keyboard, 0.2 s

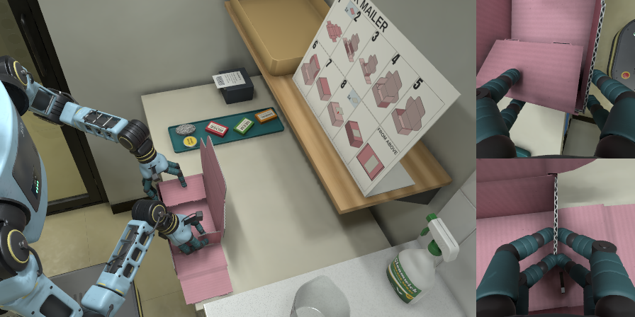R -53 1074 553, 55 83 9, 19 -2 -98, 0, tips 19 -7 129, 19 7 130, -19 6 130, -19 -5 129. L -161 1048 721, 38 91 -16, -88 30 -38, 80, tips 18 47 131, 19 -50 130, -19 -47 131, -19 46 131. Base. Camera 1906, 4 78 63, 100 -6 0

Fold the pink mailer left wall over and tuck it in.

L> x15 index 0 1 0
